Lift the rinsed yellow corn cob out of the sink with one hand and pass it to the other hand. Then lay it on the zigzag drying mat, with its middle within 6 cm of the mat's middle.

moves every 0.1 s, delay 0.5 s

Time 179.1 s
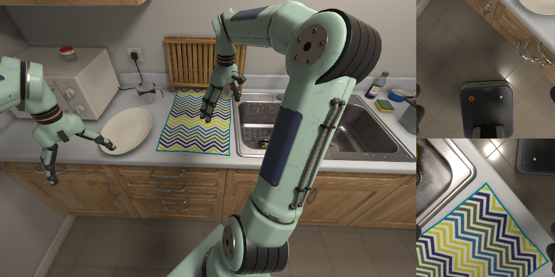C545 R514613406500600500427500432152t500408677i515590678m485590678e546529324 L400621345500600500573500568152t500592677i515409678m485409678e413537258

hold
R505503502t500504500i500497500m500497500
R514508505499501499500t500507500i500493500m500493500
R526514510t500509500i500490500m500490500
R536519514499501498500t500510500i500490500m500490500
R544523517499502498500t500509500i500490500m500490500
R548527519498502497500t500507499i500490499m500490499
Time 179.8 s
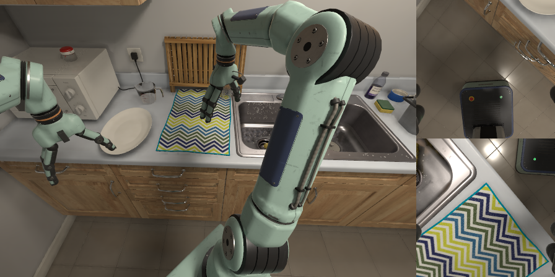C545 R514613406500600500427500432152t500408677i515590678m485590678e546529324 L400621345500600500573500568152t500592677i515409678m485409678e413537258

R551529520498502497500t500506499i500492499m500492499
R552529520498502497500t500506500i500497500m500497500
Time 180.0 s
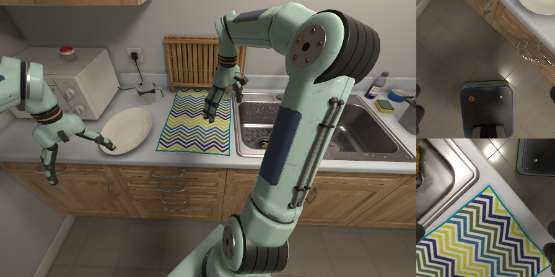C545 R518615407501600499426500433148t500414677i515584679m485584679e547530325 L400621345500600500573500568152t500592677i515409678m485409678e413537258

R552528520499502497500t500498500i500499500m500499500
R552528520499502497500t500505502i500492501m500492501
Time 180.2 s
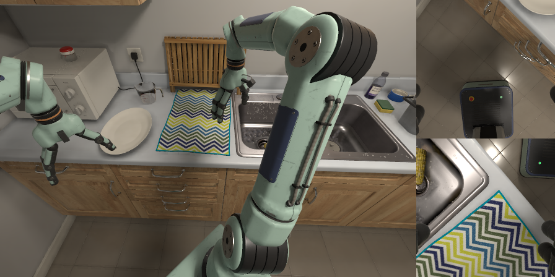C545 R526620411502600498426500433135t500421677i515578679m485578679e547531327 L400621345500600500573500568152t500592677i515409678m485409678e413537258

R552529520499503497500t500499500i500498500m500498500
R552529520499503496500t500503500
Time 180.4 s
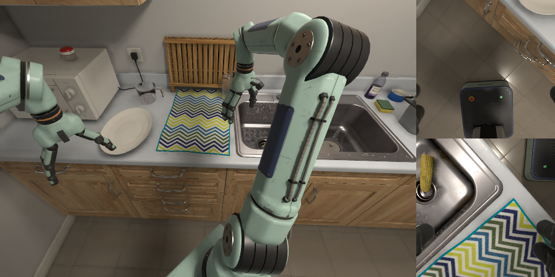C545 R537626415504600496425500434123t500425677i515571678m485571678e548533331 L400621345500600500573500568152t500592677i515409678m485409678e413537258

R551530520499502496500t500502499
R549533519498502497500i500502500m500502500
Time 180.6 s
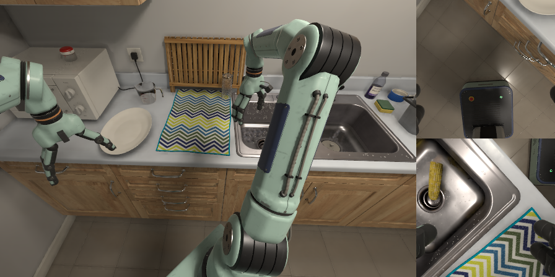C545 R548632419505600494424500436118t500428677i515569678m485569678e550536336 L400621345500600500573500568152t500592677i515409678m485409678e413537258

R546538517498502497500
R542543515499502496500
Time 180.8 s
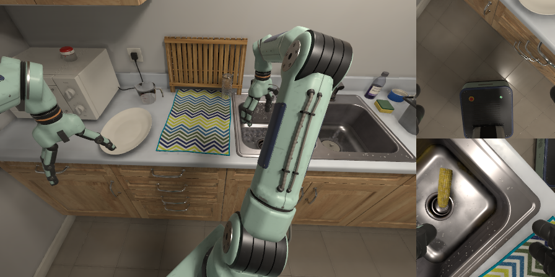C545 R559638423507600493423501437114t500429678i515565678m485565678e552541342 L400621345500600500573500568152t500592677i515409678m485409678e413537258

R536548512499502496500
R529552509499503496500
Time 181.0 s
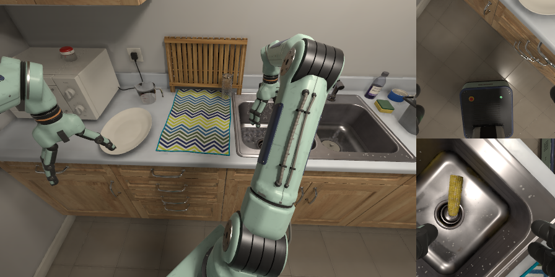C545 R570644428509599492421502438114t500429677i515566678m485566678e554546348 L400621345500600500573500568152t500592677i515409678m485409678e413537258

R522553506499502496500
R514549503499502497500
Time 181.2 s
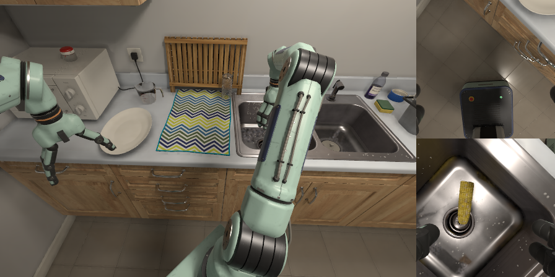C545 R580651431510599489420502440114t500431677i515567678m485567678e556553354 L400621345500600500573500568152t500592677i515409678m485409678e413537258

R507539501500501498500
R502529500500501498500
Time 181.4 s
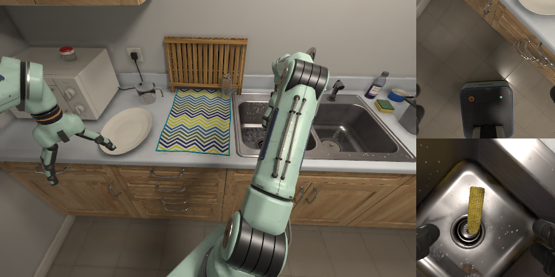C545 R589661434513598488420503441114t500431677i515567678m485567678e559562360 L400621345500600500573500568152t500592677i515409678m485409678e413537258

R500516500
R499507500
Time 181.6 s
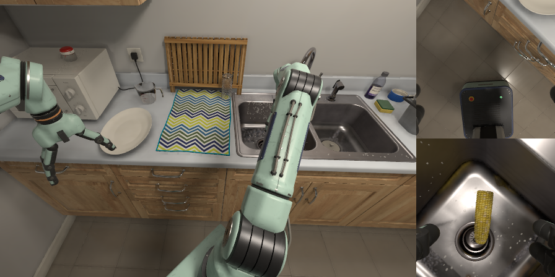C545 R595672436515598486418504442114t500431677i515568678m485568678e561570365 L400621345500600500573500568152t500592677i515409678m485409678e413537258

hold
hold
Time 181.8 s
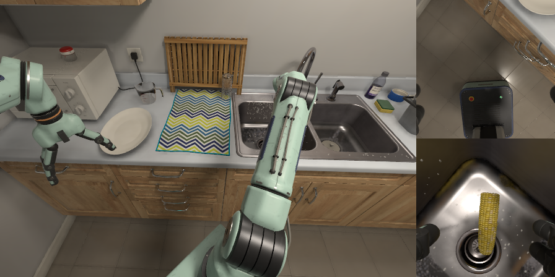C545 R598682436516597484418504443114t500431677i515568678m485568678e562578369 L400621345500600500573500568152t500592677i515409678m485409678e413537258

hold
hold
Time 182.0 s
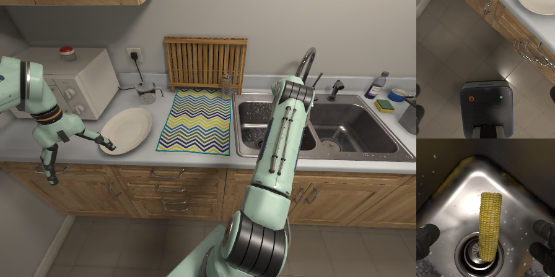C545 R598688436517597484417505444114t500431677i515568678m485568678e563582370 L400621345500600500573500568152t500592677i515409678m485409678e413537258

R498508503501500500500t500502500i500499500m500499500
R496519505502500501500t500506500i500495500m500495500
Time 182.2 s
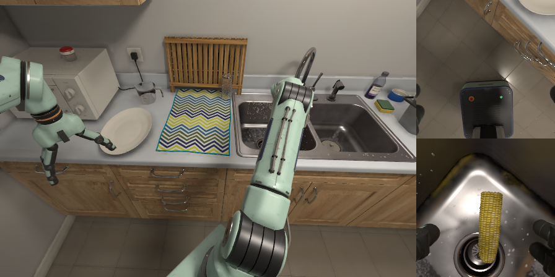C545 R598689436518597484417506444114t500431677i515568678m485568678e563583371 L400621345500600500573500568152t500592677i515409678m485409678e413537258

R493531509502500502500t500509500i500492500m500492500
R492539511503501502500t500510500i500489500m500489500
R493541509503501501500t500507500i500489500m500489500
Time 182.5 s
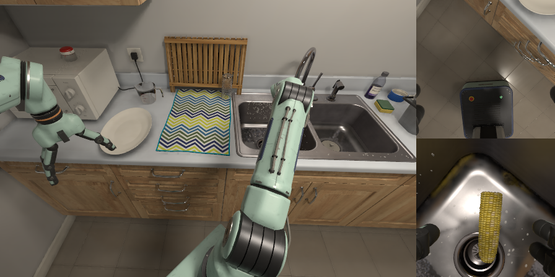C545 R598688436518597484417506444114t500431677i515568678m485568678e563582371 L400621345500600500573500568152t500592677i515409678m485409678e413537258

R496539505503500501500t500505500i500489500m500489500
R498531502t500504500i500489500m500489500
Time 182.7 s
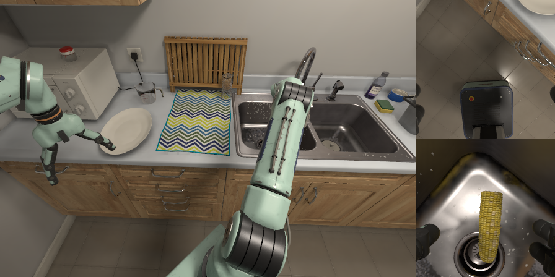C545 R598689437518597485417506444113t500432677i515567678m485567678e563583371 L400621345500600500573500568152t500592677i515409678m485409678e413537258

R501521500t500506500i500489500m500489500
R500510500t500507500i500488500m500488500
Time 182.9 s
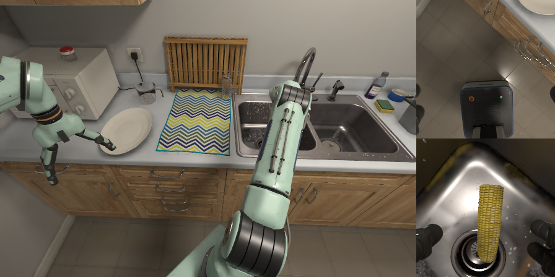C545 R596696439516598486417506444104t500437677i515563678m485563678e563587372 L400621345500600500573500568152t500592677i515409678m485409678e413537258

Rt500509500i500488500m500488500
R500500500501500500500t500510500i500488500m500488500
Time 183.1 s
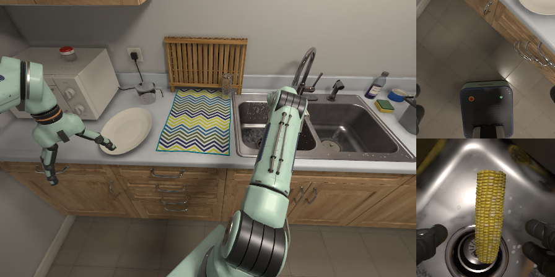C545 R595705441515598487417506445092t500442677i515556678m485556678e563594374 L400621345500600500573500568152t500592677i515409678m485409678e413537258

Rt500511500i500489500m500489500
Rt500511500i500489500m500489500
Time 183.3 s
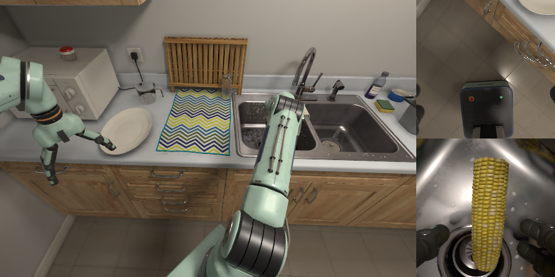C545 R594712441514598488417506445083t500445677i515550678m485550678e563598375 L400621345500600500573500568152t500592677i515409678m485409678e413537258

Rt500511500i500501500m500489500
Rt500511500m500494500
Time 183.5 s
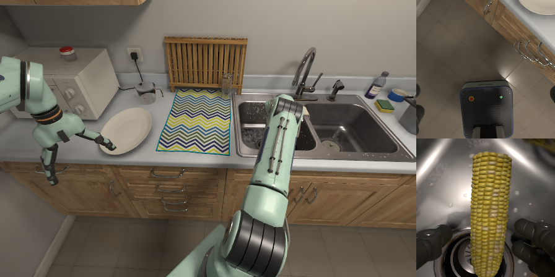C545 R595715441514598489417506445072t500449677i515543678m485543678e564600376 L400621345500600500573500568152t500592677i515409678m485409678e413537258

Rt500501499i500497499m500499499
Rt500509496i500487497m500490496
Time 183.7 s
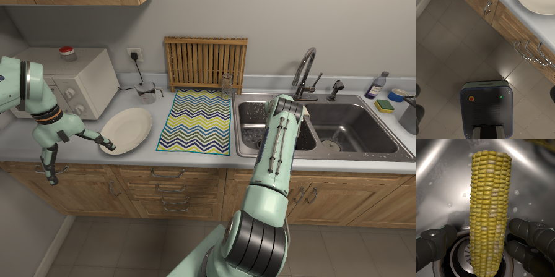C545 R594715441515598489417506445059t500455677i515536678m485536678e564600376 L400621345500600500573500568152t500592677i515409678m485409678e413537258

R499500500t500519493i500480494m500481493
Rt500528490i500477493m500477492
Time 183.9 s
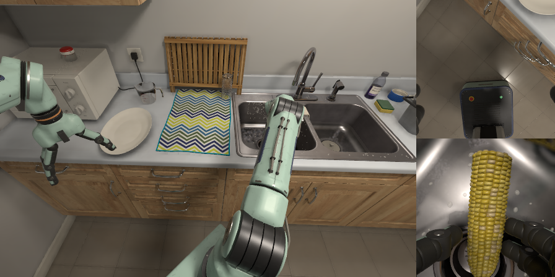C545 R594715441514598490417506445045t500462677i515530679m485529678e564600376 L400621345500600500573500568152t500592677i515409678m485409678e413537258

Rm500478492
hold
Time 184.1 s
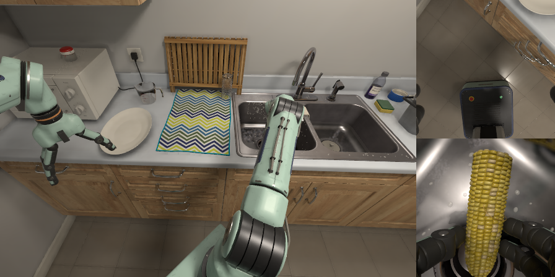C545 R595714441515598490417507445041t500466677i515532679m485526679e564600376 L400621345500600500573500568152t500592677i515409678m485409678e413537258

R500498500
hold
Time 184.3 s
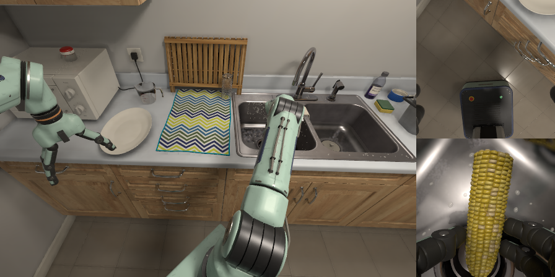C545 R595715441514598490417506445039t500466676i515529678m485526678e564600376 L400621345500600500573500568152t500592677i515409678m485409678e413537258

hold
hold
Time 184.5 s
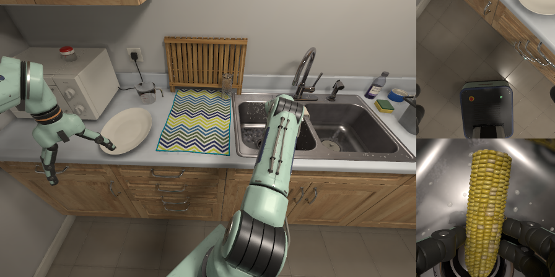C545 R594715441514598490417506445037t500466676i515527678m485524678e564600376 L400621345500600500573500568152t500592677i515409678m485409678e413537258

hold
R499489500 L510501504503501499500t500496500i500504500m500504500
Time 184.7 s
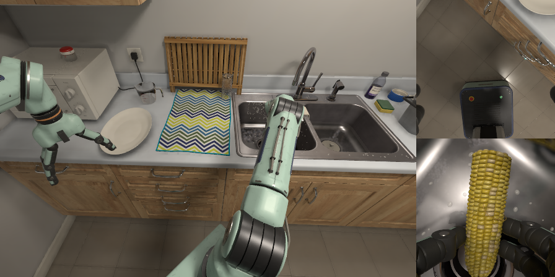C545 R594715441514598490417506445037t500467676i515527678m485524678e564600376 L400621345500600500573500568152t500592677i515409678m485409678e413537258

R498476501500501501500 L522503510507503498500t500493500i500507500m500507500
R498461502 L536505516512504497500t500491500i500509500m500509500
R498450502500502501500e500472492 L545508521516505497500t500490500i500510500m500510500
R496441502499503501500e499470490 L553509525518507496500t500491500i500510500m500510500
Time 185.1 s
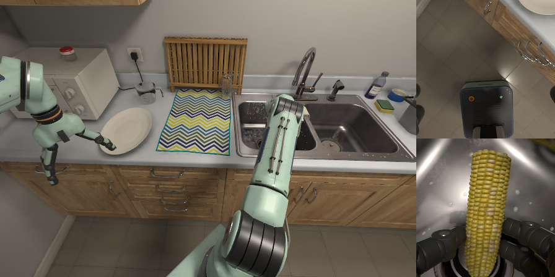C545 R594714441514598490417506445037t500467676i515527678m485524678e564599376 L400621345500600500573500568152t500592677i515409678m485409678e413537258

R496437502499504501500 L557509527520508495500t500493500i500510500m500510500
R491436503500506501500 L559510527521507495500t500494500i500510500m500510500
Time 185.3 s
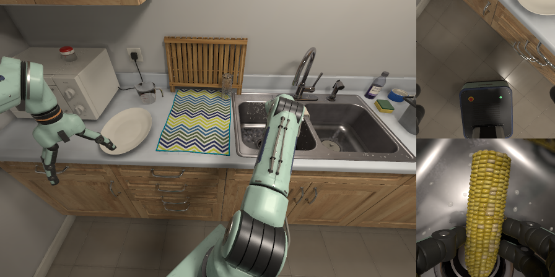C545 R594712441514598490417506445037t500467676i515527678m485524678e564596375 L403622346501600503574497567152t500589677i515412678m485412678e413537257

R485437504500509502500 L560511527521507495500t500494500i500510500m500510500
R474443503499513503500 L560510528521507494500t500493500i500504500m500504500
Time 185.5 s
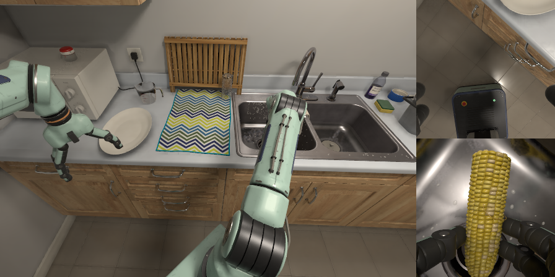C545 R594706442513599490416506446037t500467676i515527678m485524678e564594374 L408623349503600509576492565145t500585677i515417678m485417678e414536256

R462450503499516504500 L559511529521507494500t500493500i500503500m500503500
R452459503500519504500 L559511529521508495500t500498500i500505500m500505500
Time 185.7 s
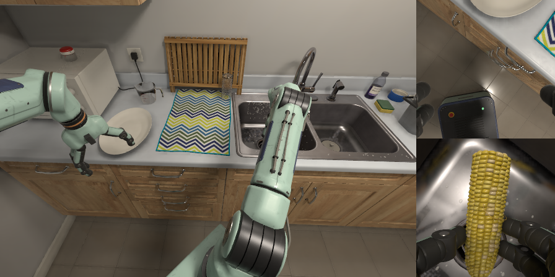C545 R593694442513599490415505447037t500467676i515527678m485524678e564587372 L419625355506598521578483560132t500578677i515424678m485424678e415534254

R445467503500522505500 L559511528521508495500t500503500i500501500m500501500
R442475502500524506500 L560511528521508494500t500501500
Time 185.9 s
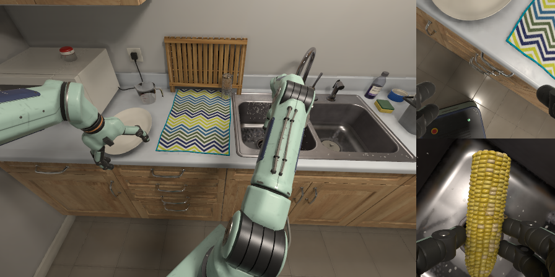C545 R592680443511599490413505451036t500467676i515527678m485524678e562580370 L432627361510593534581472552122t500574677i515430678m485430678e417533253

R440479502500524506500 L559512529521507494500t500498500i500500499m500500499
R439481501500524506500 L559512529521507495500t500488500i500508500m500508500e532519533
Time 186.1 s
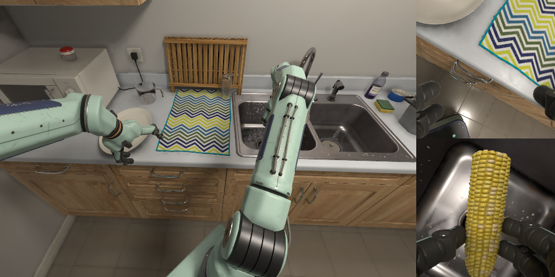C545 R587668444508599489409503459036t500467676i515527678m485524678e560575368 L444629368516587547582462543113t500570677i515435678m485435678e419533255

R440480501500523506500 L558512530522507495500t500498500i500499500m500499500e534524536
R446482501500521506500 L556512535522508495500t500500499i500498500m500498500e529533541
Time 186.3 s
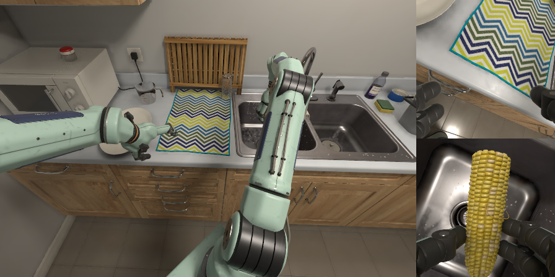C545 R577659444504599489404500471036t500467676i515527678m485524678e556571367 L457631374521579558582454533108t500567677i515436678m485436678e422534258

R453485501500518505500 L550512540522508495500e523543544
R464489501500514504500 L542511542520507495500e515548543
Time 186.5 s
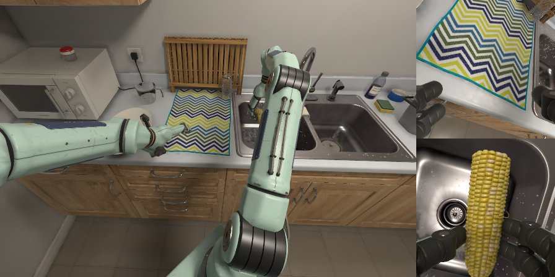C545 R564653445498599489401496488036t500467676i515527678m485524678e552567366 L470633380528569567582447521110t500569677i515437678m485437678e426537263

R475491501500510503500 L533509540518506495500e510550538
R488494500500505502500 L522506533514504496500
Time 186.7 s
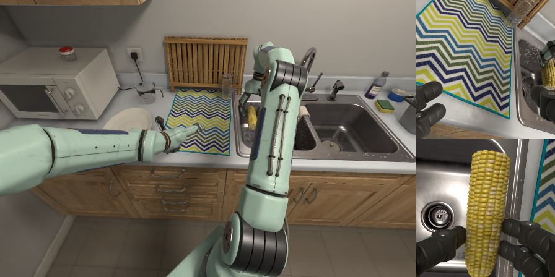C545 R551649445492599490400492506036t500467676i515527678m485524678e549564365 L482635387534558574581442509103t500565677i515439678m485439678e432541270

R496498499 L513505524510503497500
R500499499 L506502512
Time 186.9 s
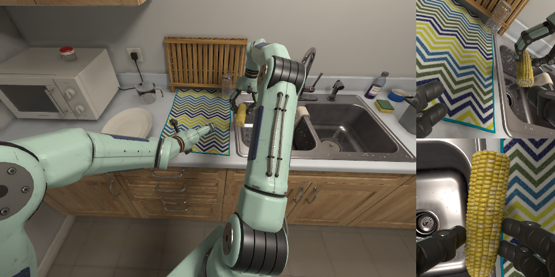C545 R539646446486599493403488522036t500467676i515527678m485524678e546560364 L494637394540545580579439495103t500564677i515438678m485438678e438547278

L502501504
hold
